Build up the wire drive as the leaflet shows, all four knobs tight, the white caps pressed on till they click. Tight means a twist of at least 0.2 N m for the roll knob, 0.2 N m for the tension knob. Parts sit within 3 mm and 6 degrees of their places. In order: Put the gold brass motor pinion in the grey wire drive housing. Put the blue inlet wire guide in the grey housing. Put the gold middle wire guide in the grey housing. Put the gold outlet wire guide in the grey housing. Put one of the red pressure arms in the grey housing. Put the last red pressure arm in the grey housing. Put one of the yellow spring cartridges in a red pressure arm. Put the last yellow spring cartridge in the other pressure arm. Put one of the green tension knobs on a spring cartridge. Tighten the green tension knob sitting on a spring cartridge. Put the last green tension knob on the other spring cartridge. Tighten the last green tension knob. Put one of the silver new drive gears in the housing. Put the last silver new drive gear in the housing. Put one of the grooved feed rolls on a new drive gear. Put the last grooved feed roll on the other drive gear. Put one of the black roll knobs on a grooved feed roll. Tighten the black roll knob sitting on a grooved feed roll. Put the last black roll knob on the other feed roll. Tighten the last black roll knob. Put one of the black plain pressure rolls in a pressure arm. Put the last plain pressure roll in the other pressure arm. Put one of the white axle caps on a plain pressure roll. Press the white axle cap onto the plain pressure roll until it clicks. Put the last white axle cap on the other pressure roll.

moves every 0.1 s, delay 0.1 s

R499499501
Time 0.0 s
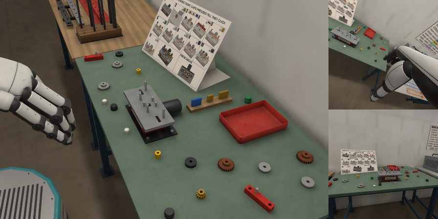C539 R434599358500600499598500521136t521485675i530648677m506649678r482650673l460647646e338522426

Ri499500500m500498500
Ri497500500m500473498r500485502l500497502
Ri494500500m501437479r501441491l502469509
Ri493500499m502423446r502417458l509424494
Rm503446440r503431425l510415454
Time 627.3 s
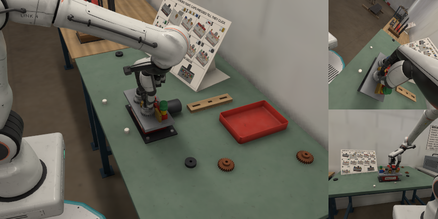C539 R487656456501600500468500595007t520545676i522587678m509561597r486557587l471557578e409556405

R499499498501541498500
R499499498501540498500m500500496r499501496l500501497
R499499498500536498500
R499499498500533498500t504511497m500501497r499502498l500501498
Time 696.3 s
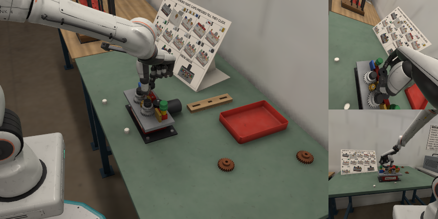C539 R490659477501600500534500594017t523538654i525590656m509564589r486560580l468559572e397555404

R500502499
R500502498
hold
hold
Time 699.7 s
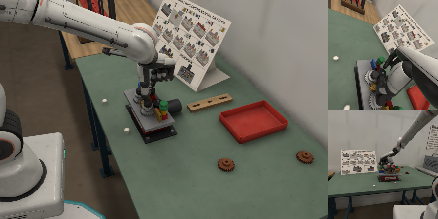C539 R490663478501600500534500594020t524536655i525591656m509564589r486561579l469559572e399555405

Rt500498500i499506500m500499507r500498506l501498505
Rt500500499m500499508r500498505l500498504
Rt500501500m500500509r500498509l501498508
Rm500500508r500500506l501499505
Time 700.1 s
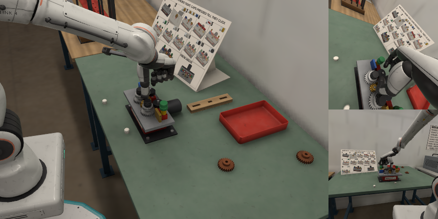C539 R490662478501600500534500594024t524534654i524597656m509563597r486559585l469557576e399555405

R500499499t500501500m500499507r500500505l501500504
R500498499r500500503l500500502
Rr500500503l500500502
Rr500499502l500500502
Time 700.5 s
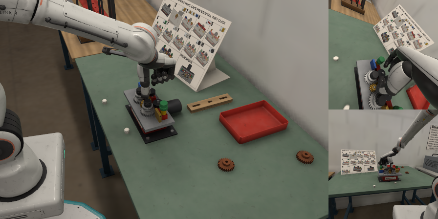C539 R490662478501600500534500594023t524535654i524597656m509562605r486558591l469556582e399555405

Rr500499502l501500502
Rl501499501
Rl501499501
R499496499
R499489499
R500479499
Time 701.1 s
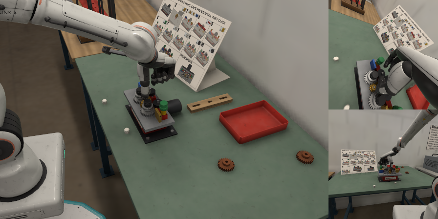C539 R490661478501600500534500594023t524535654i524597656m509562605r486557594l470555585e399555405

R499470499
R492469501500499500500
R480476506500497500500
R469486510500496500500
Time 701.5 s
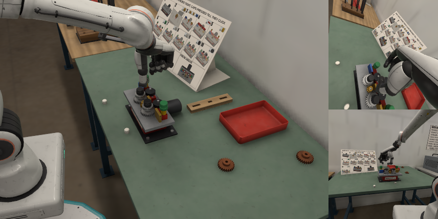C539 R488649478502600500533500595023t524535654i524597656m509562605r486557594l470555585e394554402

R464495511500496500500
R462500512500496501500
R461501514500495501500
R461504514500495501500
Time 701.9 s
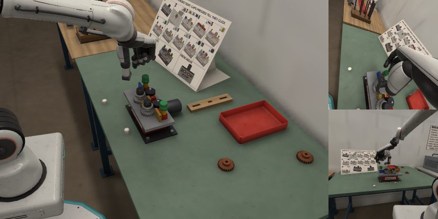C539 R472648484502600500527500596023t524535654i524597656m509562605r486557594l470555585e385554398

R462509512500496501500
R463513509500496501500
R464515508501496501500
R467519507501496501500
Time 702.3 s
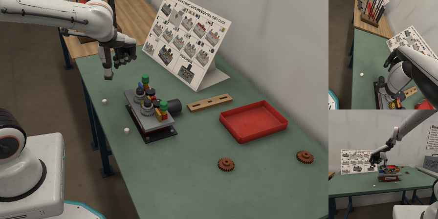C539 R455652490502600499520501598023t524535654i524597656m509562605r486557594l470555585e380555392

R472525505501497501500
R481530504
R490533502501499500500
R496529500
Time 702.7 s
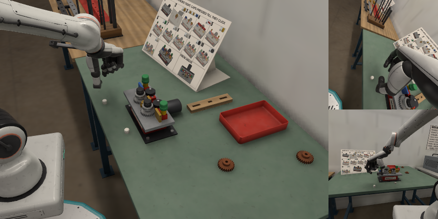C539 R445664492502600499517500599023t524535654i524597656m509562605r486557594l470555585e380556390

R498520499
R499511499
hold
hold
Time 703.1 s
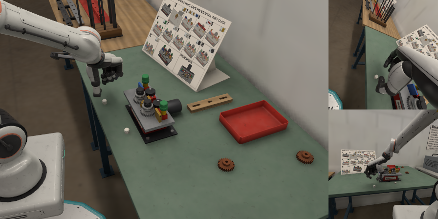C539 R444672492502600500516500599023t524535654i524597656m509562605r486557594l470555585e383555393

R501499499500500500500
hold
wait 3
Rt500497505i499506507
Rt500484517i497521518
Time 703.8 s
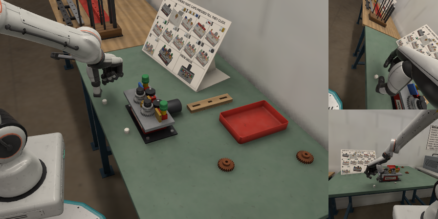C539 R444672492502600500516500599023t524535654i524597656m509562605r486557594l470555585e383555393

Rt500467522i498539520
Rt501457514i500537511
Rt499468504i501526501
Rt498484499
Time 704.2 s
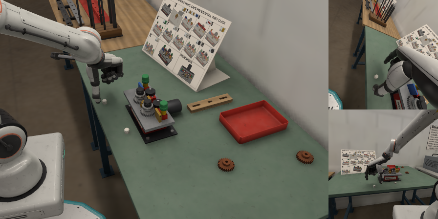C539 R444672492502600500516500599076t524502677i521637678m509562605r486557594l470555585e383555393

Rt497494499
hold
Rt499498499i500501500
hold
